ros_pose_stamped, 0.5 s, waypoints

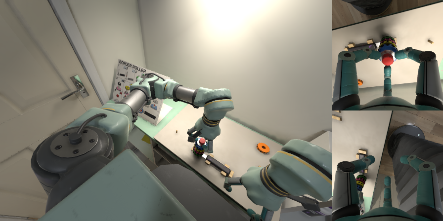R 306 -66 980, 0 0 -100, -98 20 0, 66, tips 0 -41 146, 35 21 147, -36 21 147. L 393 132 950, 0 -1 -100, -36 93 -1, 35, tips 0 25 133, 22 -12 132, -22 -13 132. Base. Camera 85 56 1440, 50 48 -72, 69 -73 0
right_pose: {position: {x: 0.3058, y: -0.0658, z: 0.9801}, orientation: {x: -0.634, y: 0.773, z: 0.000, w: 0.000}}
right_gripper: {position: 0.0661}
right_thumb: {thumb_x: 0.0000, thumb_y: -0.0410, thumb_z: 0.1463}
right_index: {index_x: 0.0352, index_y: 0.0207, index_z: 0.1465}
right_middle: {middle_x: -0.0358, middle_y: 0.0207, middle_z: 0.1465}
left_pose: {position: {x: 0.3931, y: 0.1322, z: 0.9499}, orientation: {x: -0.186, y: 0.983, z: -0.003, w: 0.001}}
left_gripper: {position: 0.0350}
left_thumb: {thumb_x: 0.0000, thumb_y: 0.0255, thumb_z: 0.1328}
left_index: {index_x: 0.0220, index_y: -0.0125, index_z: 0.1323}
left_middle: {middle_x: -0.0223, middle_y: -0.0129, middle_z: 0.1320}
base: {forward: 0.0000, left: 0.0000, turn_left: 0.000}

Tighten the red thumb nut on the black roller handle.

right_pose: {position: {x: 0.3061, y: -0.0665, z: 0.9801}, orientation: {x: -0.634, y: 0.773, z: 0.000, w: 0.000}}
right_gripper: {position: 0.0664}
right_thumb: {thumb_x: 0.0000, thumb_y: -0.0410, thumb_z: 0.1462}
right_index: {index_x: 0.0354, index_y: 0.0208, index_z: 0.1465}
right_middle: {middle_x: -0.0360, middle_y: 0.0212, middle_z: 0.1465}
left_pose: {position: {x: 0.3933, y: 0.1324, z: 0.9506}, orientation: {x: -0.168, y: 0.986, z: 0.001, w: -0.003}}
left_gripper: {position: 0.0245}
left_thumb: {thumb_x: 0.0000, thumb_y: 0.0195, thumb_z: 0.1328}
left_index: {index_x: 0.0180, index_y: -0.0105, index_z: 0.1333}
left_middle: {middle_x: -0.0183, middle_y: -0.0109, middle_z: 0.1330}
base: {forward: -0.0001, left: -0.0004, turn_left: 0.000}
